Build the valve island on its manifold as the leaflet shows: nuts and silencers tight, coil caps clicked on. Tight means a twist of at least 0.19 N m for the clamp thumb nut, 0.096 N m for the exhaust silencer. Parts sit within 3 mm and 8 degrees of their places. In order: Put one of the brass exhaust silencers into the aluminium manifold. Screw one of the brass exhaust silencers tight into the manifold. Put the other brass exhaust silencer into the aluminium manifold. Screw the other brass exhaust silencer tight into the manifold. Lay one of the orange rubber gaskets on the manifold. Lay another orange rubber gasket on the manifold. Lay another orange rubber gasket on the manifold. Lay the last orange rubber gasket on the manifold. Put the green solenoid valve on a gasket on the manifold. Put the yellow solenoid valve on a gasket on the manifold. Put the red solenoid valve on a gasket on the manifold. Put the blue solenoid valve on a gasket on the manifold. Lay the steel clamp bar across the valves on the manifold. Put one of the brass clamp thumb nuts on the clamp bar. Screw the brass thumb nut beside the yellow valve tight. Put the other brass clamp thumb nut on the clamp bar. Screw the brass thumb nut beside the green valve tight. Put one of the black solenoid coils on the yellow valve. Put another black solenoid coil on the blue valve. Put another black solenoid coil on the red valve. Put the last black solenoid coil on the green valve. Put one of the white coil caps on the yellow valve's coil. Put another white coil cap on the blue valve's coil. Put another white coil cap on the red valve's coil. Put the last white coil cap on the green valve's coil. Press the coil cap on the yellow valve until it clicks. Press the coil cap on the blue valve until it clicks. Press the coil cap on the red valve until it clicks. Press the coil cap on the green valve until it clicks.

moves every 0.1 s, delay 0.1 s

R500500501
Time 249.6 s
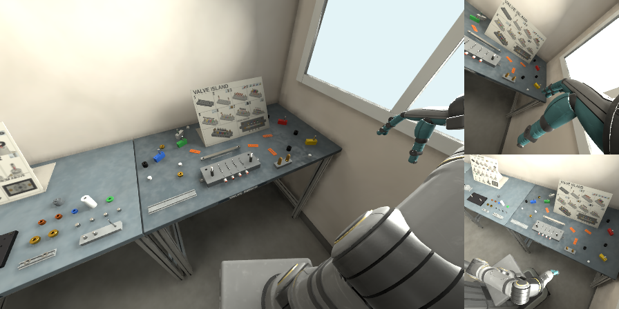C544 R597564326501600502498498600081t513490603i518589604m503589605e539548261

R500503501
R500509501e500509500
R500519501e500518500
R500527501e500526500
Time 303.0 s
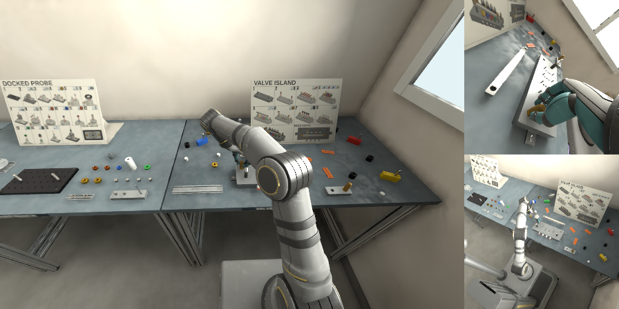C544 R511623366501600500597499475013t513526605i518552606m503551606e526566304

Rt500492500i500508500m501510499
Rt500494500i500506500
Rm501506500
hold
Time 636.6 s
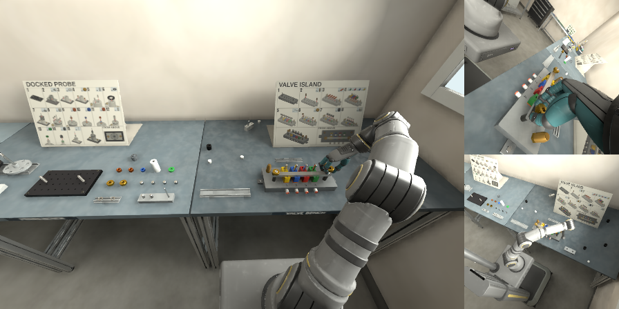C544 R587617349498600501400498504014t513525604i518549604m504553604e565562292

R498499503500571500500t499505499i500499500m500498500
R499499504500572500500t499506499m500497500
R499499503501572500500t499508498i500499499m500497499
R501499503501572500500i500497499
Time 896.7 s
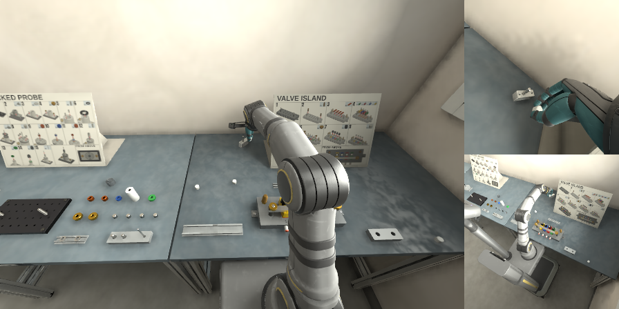C544 R520614393500600502513498599008t513529604i518548605m503550605e532555289

R539488441499492500500
R546489446499493500500
R551489451499494500500
R552491455499495500500
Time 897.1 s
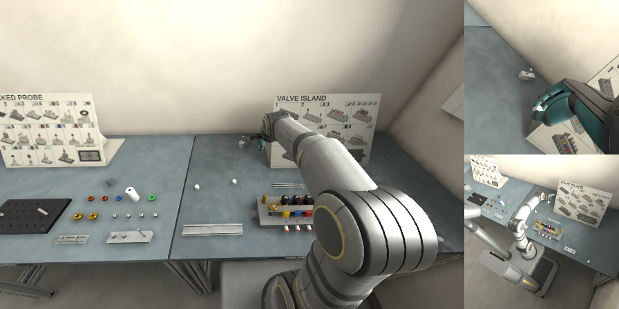C544 R531610373500600503504497600008t513529604i518548605m503550605e538548268

R550494461499495500500
R540498471
R524500484
R510500494
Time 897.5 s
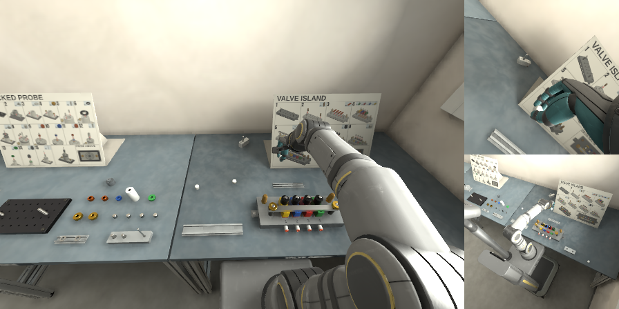C544 R547608359500600502499498600008t513529604i518548605m503550605e540548255

hold
hold
hold
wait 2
R501500501
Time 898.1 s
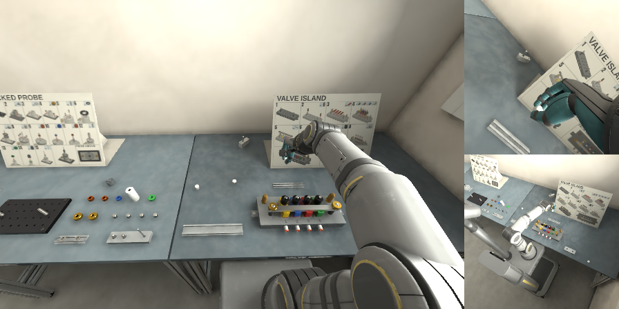C544 R549608357500600502498498600008t513529604i518548605m503550605e541548253

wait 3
B496501500
B485504500
R500500500 B469507500
B455510500
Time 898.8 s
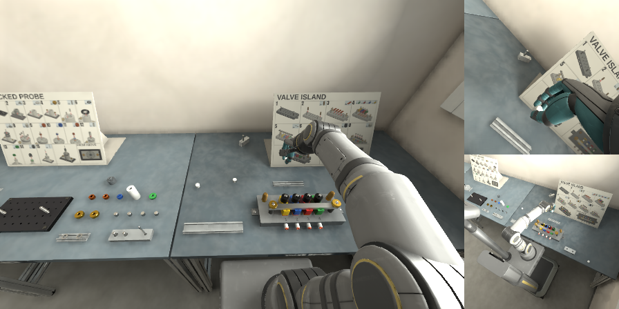C544 R549609357500600501498499600008t513529604i518548605m503550605e541548254

B446512500
B444513500
B449511500
B459509501
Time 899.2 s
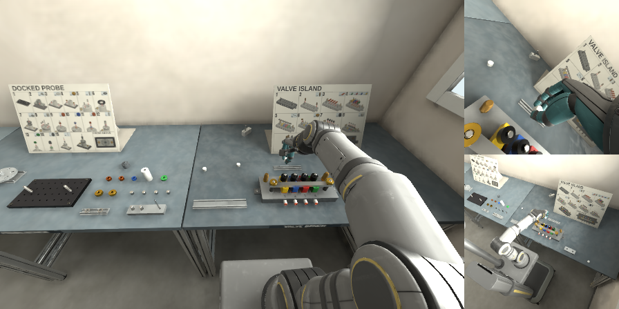C544 R549608357500600502498498600008t513529604i518548605m503550605e541548255

B473506501
hold
hold
hold
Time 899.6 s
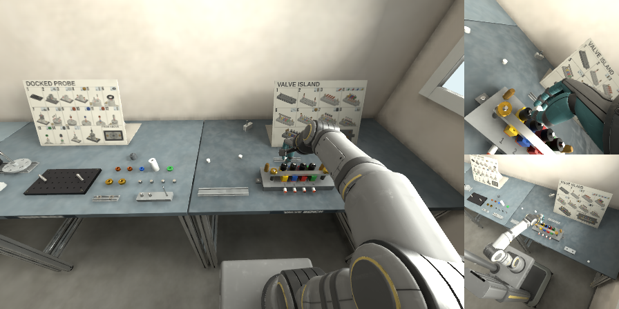C544 R549608358500600502498498600008t513529604i518548605m503550605e541548255

hold
hold
hold
hold
Rt502507499i499496499m501496499
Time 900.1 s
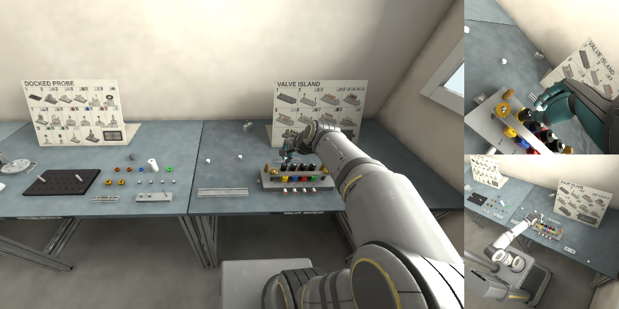C544 R549608357500600502498498600008t513529604i518548605m503550605e541548254

hold
hold
hold
hold
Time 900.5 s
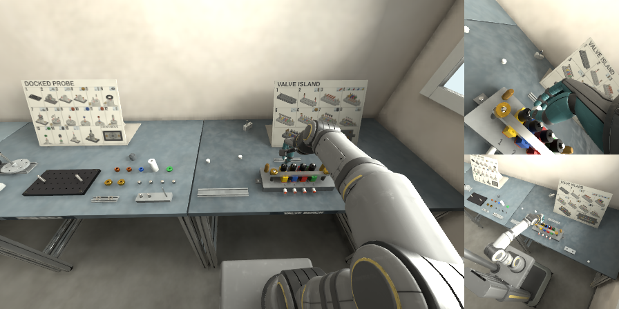C544 R549608357500600502498498600009t514528605i518549605m504550605e541548254

R500503501
R500507501
R500509501
R500508500t499507497m500497498
